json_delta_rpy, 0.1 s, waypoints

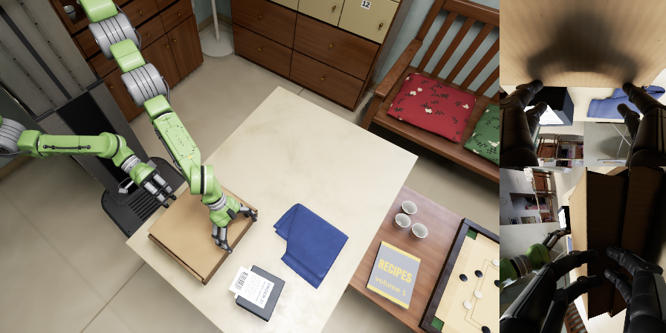R 490 2 143, 89 9 -44, -44 -4 -90, 13, tips 18 12 137, 18 41 148, -18 42 148, -18 21 131. L 719 83 102, 43 3 -90, -10 99 -1, 112, tips 17 64 147, 18 -64 147, -18 -63 147, -18 63 147. Base. Camera 960 -90 995, -36 36 -86, 73 68 -2

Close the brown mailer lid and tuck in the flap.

{"right": {"position": {"x": -1.6, "y": -6.8, "z": 9.9}, "rotation": {"roll": 0.2, "pitch": -0.3, "yaw": 0.0}, "grip": 0.34, "thumb": {"thumb_x": 0.0, "thumb_y": -44.0, "thumb_z": 11.0}, "index": {"index_x": 0.0, "index_y": -10.0, "index_z": -1.0}, "middle": {"middle_x": 0.0, "middle_y": -10.0, "middle_z": -1.0}, "ring": {"ring_x": 0.0, "ring_y": -50.0, "ring_z": 15.0}}, "left": {"position": {"x": -4.6, "y": 2.1, "z": -10.1}, "rotation": {"roll": 0.3, "pitch": 0.2, "yaw": -0.2}, "grip": 0.87, "thumb": {"thumb_x": 0.7, "thumb_y": -1.4, "thumb_z": 0.0}, "index": {"index_x": 0.0, "index_y": 2.0, "index_z": 0.7}, "middle": {"middle_x": 0.0, "middle_y": 1.3, "middle_z": 0.3}, "ring": {"ring_x": 0.0, "ring_y": -0.3, "ring_z": 0.0}}, "base": {"forward": 0.2, "left": 0.0, "turn_left": 0.0}}
